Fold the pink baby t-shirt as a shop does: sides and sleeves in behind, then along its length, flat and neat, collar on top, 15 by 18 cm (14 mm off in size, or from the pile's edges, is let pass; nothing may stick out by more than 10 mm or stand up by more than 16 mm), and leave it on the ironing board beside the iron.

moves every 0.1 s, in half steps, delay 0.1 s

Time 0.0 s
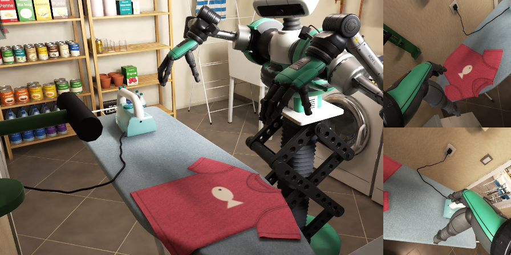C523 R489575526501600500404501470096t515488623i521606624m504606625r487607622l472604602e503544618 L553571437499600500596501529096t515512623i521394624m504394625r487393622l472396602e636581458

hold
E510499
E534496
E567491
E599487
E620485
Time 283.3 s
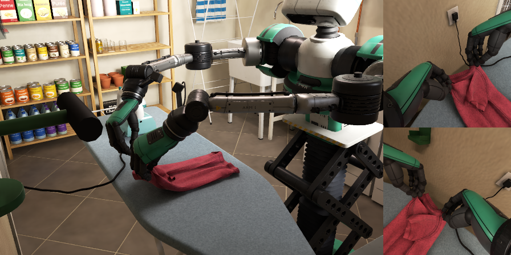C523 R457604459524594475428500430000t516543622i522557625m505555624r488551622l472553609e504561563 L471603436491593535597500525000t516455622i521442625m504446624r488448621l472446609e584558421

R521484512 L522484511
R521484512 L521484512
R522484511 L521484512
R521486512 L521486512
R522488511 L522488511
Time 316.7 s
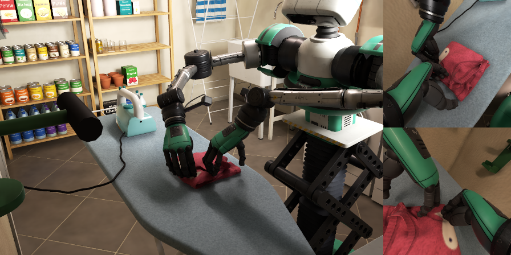C523 R497621455522596486499486401000t514545623i523550626m504548625r488547622l472549609e504570568 L521617462511598513599488509068t515495625i521412625m504412625r488411622l473413610e608553408

R500508500502502501500
R498508499 L500500500
R498506499500500500500
R498506499
R498506499
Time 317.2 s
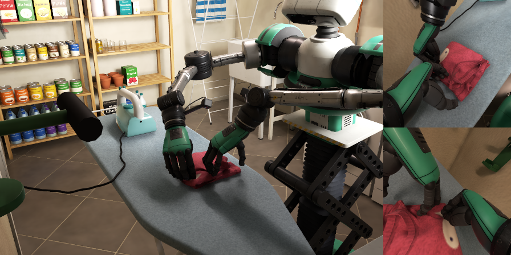C523 R497623455522597486499486401000t514545623i523550626m504548625r488547622l472549609e504571567 L521617462511598513599488509068t515495625i521412625m504412625r488411622l473413610e608553408

R500500500
hold
hold
hold
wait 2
L504500501
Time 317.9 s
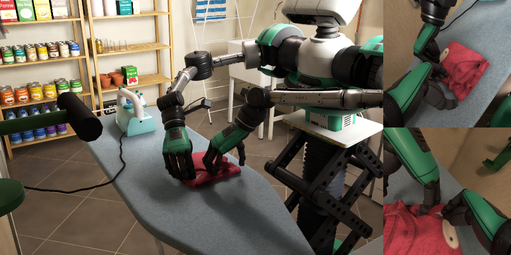C523 R497623455522597486499486401000t514545623i523550626m504548625r488547622l472549609e504571567 L521617462511598513599488509068t515495625i521412625m504412625r488411622l473413610e608553408

L508502503
L511504505500502500500
L511504505
L511502505
L512502504500502500500
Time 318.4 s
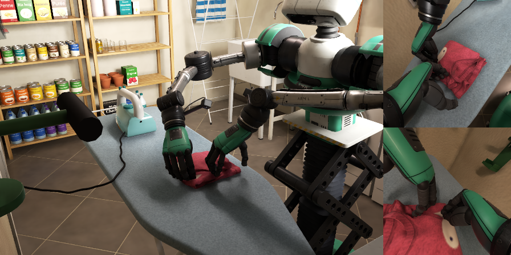C523 R497623455522597486499486401000t514545623i523550626m504548625r488547622l472549609e504571567 L523618463511599513599488508068t515495625i521412625m504412625r488411622l473413610e609554407

L512502504
L513500506500502500500
L513500506
L513500506501502498500
L514500505500504497500
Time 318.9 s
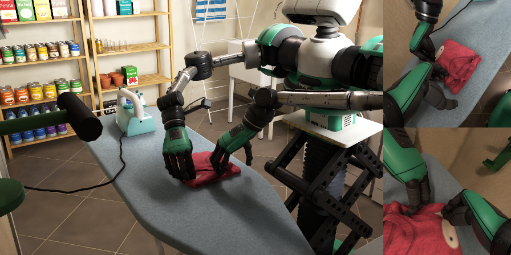C523 R497623455522597486499486401000t514545623i523550626m504548625r488547622l472549609e504571567 L526618464511599513599488507068t515495625i521412625m504412625r488411622l473413610e611554407

L514500505
L514500505
L514500505501502498500
L511500505
L511500505500504497500
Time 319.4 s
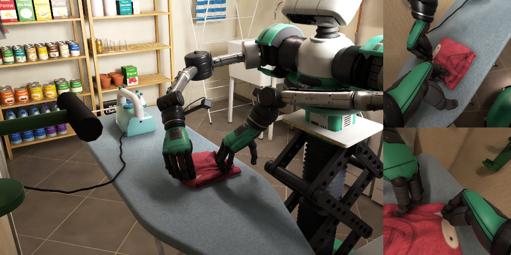C523 R497623455522597486499486401000t514545623i523550626m504548625r488547622l472549609e504571567 L530619466513598513599487504068t515495625i521412625m504412625r488411622l473413610e613554406

L512500504
L512500504500502497500
L511500505501502496500
L511500505
L511500505501502498500
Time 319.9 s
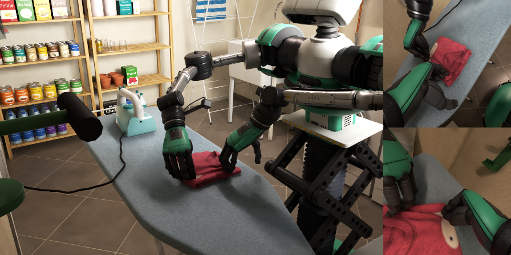C523 R497623455522597486499486401000t514545623i523550626m504548625r488547622l472549609e504571567 L533619467516598512599484502068t515495625i521412625m504411625r488411622l473413610e614554406

L509500504500504497500
L506500502
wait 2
Lm501501501
hold
L499502504487502501500
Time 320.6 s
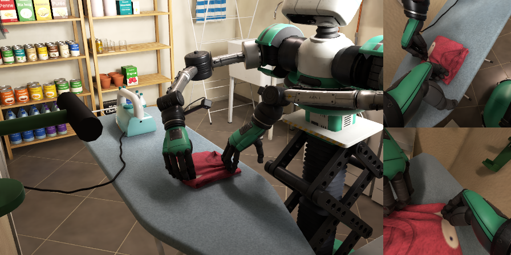C523 R497623455522597486499486401000t514545623i523550626m504548625r488547622l472549609e504571567 L535619468517598512598483501068t515495625i521412625m504412626r488411622l473413610e614554406

L500502507476504500500e465480512
L500502507474504499500
R502500501 L499502504478504499500
L503502500i499500500m500500499
L503500495496500499500
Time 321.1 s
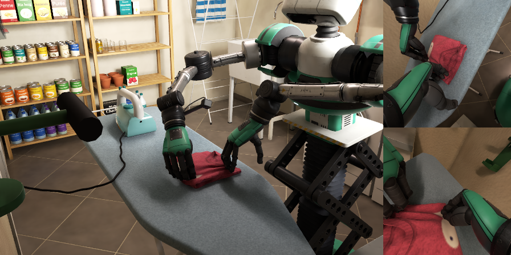C523 R497623455522597486499486401000t514546623i523550626m504548625r488547622l472549609e505571567 L534619468517598494598483501068t515495625i521412625m505412626r488411622l473413610e607551408

L503500492497500500500m499500499
L503500492
L503500492
L504500491
L504500491
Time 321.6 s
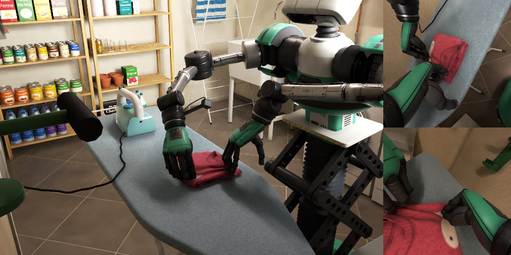C523 R497623455522597486499486401000t514546623i523550626m504548625r488547622l472549609e505571567 L535619466517598492599483501068t515495625i521412625m503412625r488411622l473413610e608551408

L503500492
Lm501500501
L501500498498500499500
hold
hold
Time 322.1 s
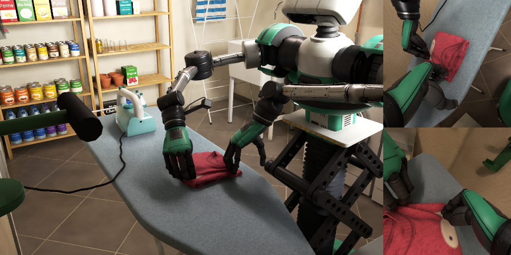C523 R497623455522597486499486401000t514546623i523550626m504548625r488547622l472549609e505571567 L536619465517598492598483501068t515495625i521412625m504412626r488411622l473413610e610551407

R500488500 L500490500i501500500m500501500
R500478500 L500480500
R500472500 L502476501
R500470500 L503476500
R500472500i497487495 L501476498i499500500
